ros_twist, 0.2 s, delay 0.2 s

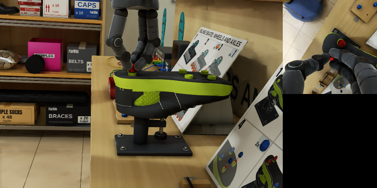R 564 -164 217, -1 0 -100, 85 52 -1, 0, tips 0 -12 176, 15 8 177, -15 9 177. Base. Camera 473 -968 359, 14 96 -26, 99 -13 7

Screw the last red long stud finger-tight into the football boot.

twist: {linear: {x: 0.003, y: -0.007, z: 0.010}, angular: {x: -0.01, y: 0.03, z: 0.86}}
gripper: {position: 0.010}
thumb: {thumb_x: 0.000, thumb_y: -0.024, thumb_z: 0.002}
index: {index_x: 0.000, index_y: 0.015, index_z: 0.001}
middle: {middle_x: 0.000, middle_y: 0.020, middle_z: 0.001}
cmd_vel: {linear: {x: 0.000, y: 0.000}, angular: {z: 0.00}}
